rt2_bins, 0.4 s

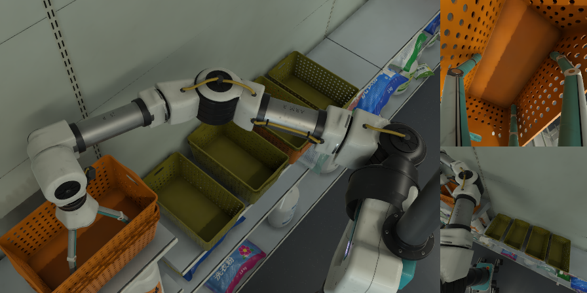R 580 143 416, 0 0 -100, -94 33 0, 175, tips 0 -89 202, 84 49 199, -84 49 200. Base. Camera 162 447 1443, 20 -53 -82, -92 -39 2

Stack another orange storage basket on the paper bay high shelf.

0 128 128 110 128 128 128 0 128 128 128 128 128 128 129 127 128 128 128 128
